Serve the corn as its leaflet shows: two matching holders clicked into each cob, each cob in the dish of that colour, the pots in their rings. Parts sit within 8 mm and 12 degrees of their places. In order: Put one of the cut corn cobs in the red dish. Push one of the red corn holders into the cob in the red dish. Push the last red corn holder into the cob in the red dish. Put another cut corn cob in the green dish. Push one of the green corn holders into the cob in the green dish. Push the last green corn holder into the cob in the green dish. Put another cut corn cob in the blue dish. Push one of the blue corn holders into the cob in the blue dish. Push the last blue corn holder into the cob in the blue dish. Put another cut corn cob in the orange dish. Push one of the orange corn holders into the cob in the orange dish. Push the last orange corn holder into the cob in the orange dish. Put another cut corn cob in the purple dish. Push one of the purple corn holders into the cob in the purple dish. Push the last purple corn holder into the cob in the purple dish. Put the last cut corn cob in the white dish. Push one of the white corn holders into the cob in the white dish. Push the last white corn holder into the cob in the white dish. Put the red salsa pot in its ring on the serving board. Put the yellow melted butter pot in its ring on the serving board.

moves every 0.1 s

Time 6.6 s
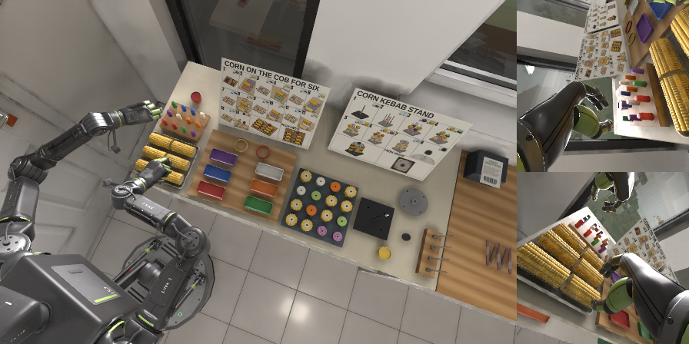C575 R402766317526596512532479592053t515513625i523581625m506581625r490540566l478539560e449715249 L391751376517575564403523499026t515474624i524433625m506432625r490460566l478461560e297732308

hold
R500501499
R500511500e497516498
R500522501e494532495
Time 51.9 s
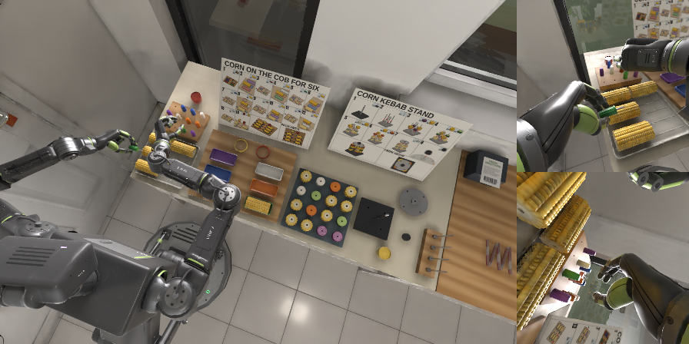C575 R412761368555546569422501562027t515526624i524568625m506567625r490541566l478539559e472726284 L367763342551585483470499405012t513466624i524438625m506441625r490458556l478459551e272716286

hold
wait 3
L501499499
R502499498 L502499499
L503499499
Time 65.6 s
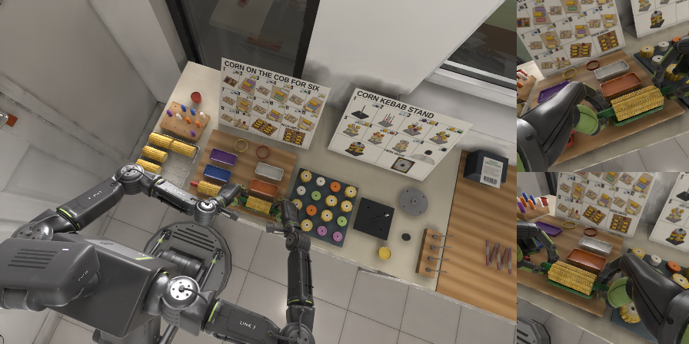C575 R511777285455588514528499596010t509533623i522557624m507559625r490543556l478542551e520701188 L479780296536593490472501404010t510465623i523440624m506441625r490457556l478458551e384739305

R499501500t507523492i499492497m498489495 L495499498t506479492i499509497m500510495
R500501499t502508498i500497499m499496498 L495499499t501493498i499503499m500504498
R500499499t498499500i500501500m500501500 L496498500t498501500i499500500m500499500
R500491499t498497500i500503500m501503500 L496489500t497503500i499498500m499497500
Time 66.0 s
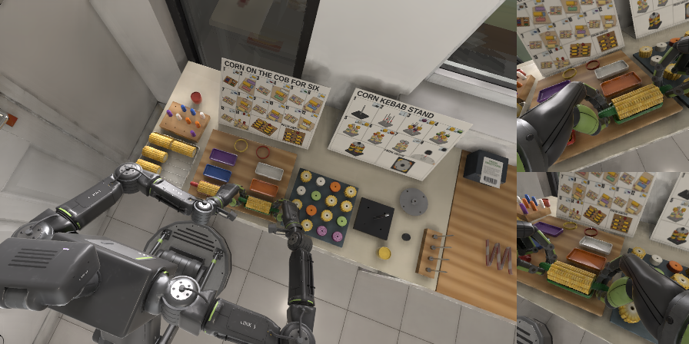C575 R511777285453587514527499596012t511533624i523558624m507560626r490543556l478542551e520701188 L478780296538592489470501404011t512466624i523438625m506440625r490457556l478458551e382739306

R499481500t498495500i499504500m501504500 L496478502t497500500i500501500m499500500
R498472506499500498500t502493500i500509501m500508499r500498504l500498504 L492469506501500501500t499501500i500499500m500498500e500485510
R497470514499500497500t504495500i501506501m499506499r500499503l500499503 L484467511502500502500t500506500i500495500m500494500r500501501l500500501e495477517
R494477527498500495500t505497501i501504501r500498507l501498506 L474473521504500503500t503510500i500492500m500491500r500502503l501501504e486477521
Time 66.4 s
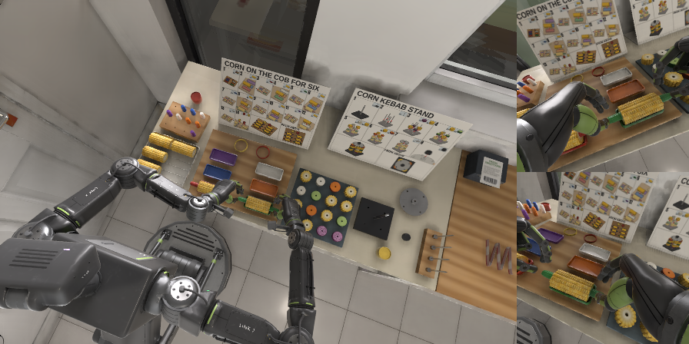C575 R511768287455588513527500596026t511526624i523566625m507568625r490542559l478540553e520699187 L474768298536593490470502404017t510469624i523436625m506437625r490457556l478458551e380733311

R492485540497500492500t503500500m499500500r500500504l501500503 L466481529505500504500t504505500i501497500m500495500r500501503l501501503e476477524
R492491547497501491500r500500504l500500503 L461488533505500505500t504506500i501495500m500494500r500501506l501502505e470480524
R492493550497501490500t501501500r500500502l500500502e509523546 L459491535506500506500t503505500i501495500m501495500l500500503e466484521
R492494550497501489500r500500502 L458495534506500506500t502506500i500494500m501495500r500500503l500500503e464489517
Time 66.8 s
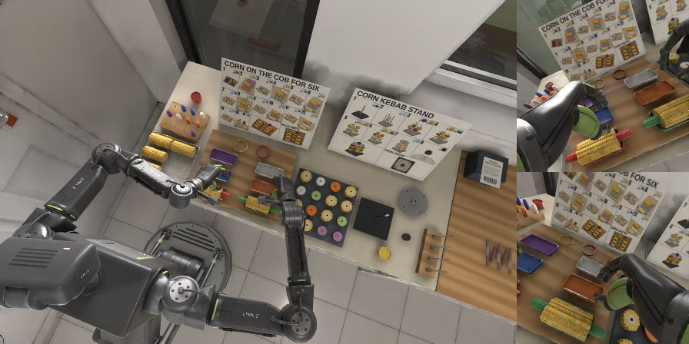C575 R508764306467594509527501596027t514526624i523567625m506568625r490541564l478540557e523709203 L458762312529596498470507405034t514477624i524429625m506428625r490459562l478460556e367725321

R492493550497501489500t501501500r500499502l501499502 L459497534506500505500t501505500i500495500m500496500r500500502e462489515
R491495549496500489500t501500500i501500500 L459498534506500505500m500497500r500500502l500500502
R491494549496500489500 L458498535506500506500t500504500i500496500m500496500r500500502
R492494549497501489500r500500501 L458500535506500506500r500500502l501500501
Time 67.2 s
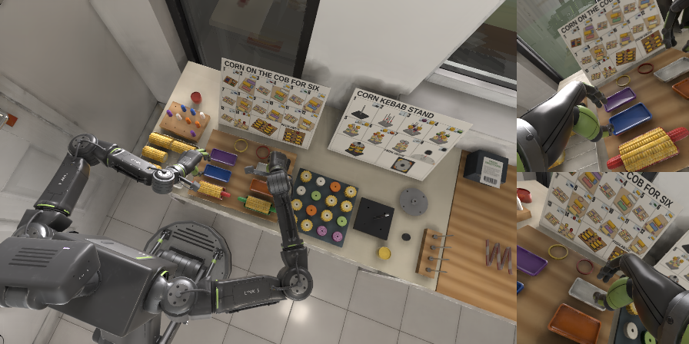C575 R506762325480598504527501596026t515526624i524567625m506568625r490540565l479539559e522715227 L441762325523597505469512406043t515482624i524424625m506424625r490459564l478460558e349721326

R492495546497501490500m500499500 L459502534506500505500t500504500i500497500m500496500r500501501l501501501e461491504
R493496538498500491500 L459505533507500505500r500501501e460492502
R495497527499500493500 L461508532506500505500t500503500i500497500e462495499
R497499515499500496500 L469508525505500504500m500499500
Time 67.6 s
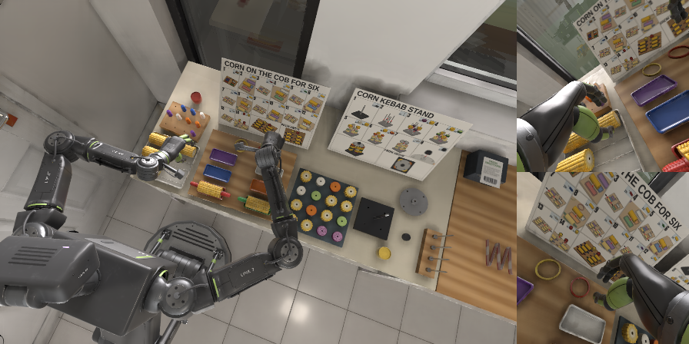C575 R503761345495600500528501596026t515526624i524567625m506567625r490540566l479539559e516716246 L421764341514598515468519407051t515486624i524421625m506420625r490460566l479461560e332718326

R498498508 L478505518503500503500
R499499503500500499500 L486503510502500502500
L493501505
L497500502
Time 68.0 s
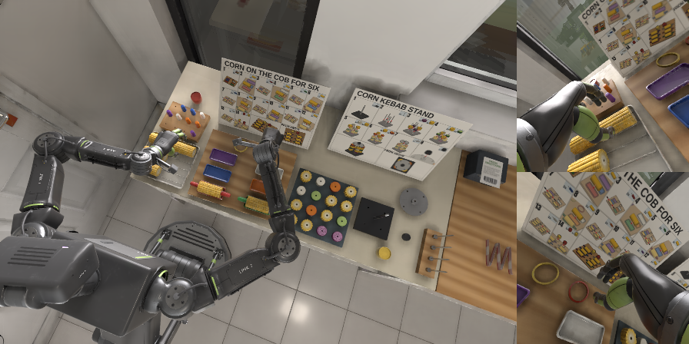C575 R502761347497600500528501596026t515526624i524567625m506567625r490540566l479539559e515716248 L414766347511598518467521408053t515487624i524419625m506419625r490460566l479461560e325718325

hold
hold
L499499499
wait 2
L496512502
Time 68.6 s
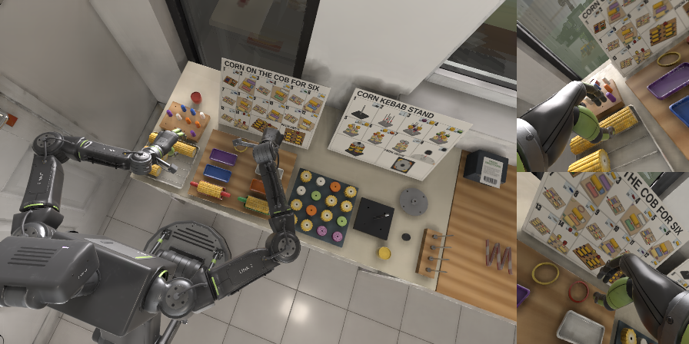C575 R502761347497600500528501596026t515526624i524567625m506567625r490540566l479539559e515716248 L414766347511598518467521408053t515487624i524419625m506419625r490460566l479461560e325718325

L494523504500499501500
L495527503e500512497
L498524501e501510498
L499520500e501509498
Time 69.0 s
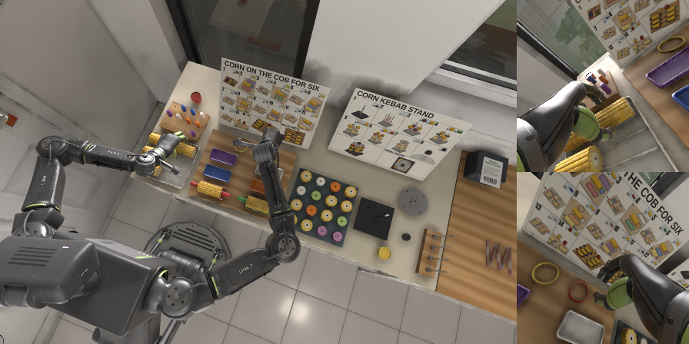C575 R502761347497600500528501596026t515526624i524567625m506567625r490540566l479539559e515716248 L412777348509598518468520408053t515487624i524419625m506419625r490460566l479461560e324723324

L499514499
L500509499
L500506499t500495500i500505500m500505500
L499503499
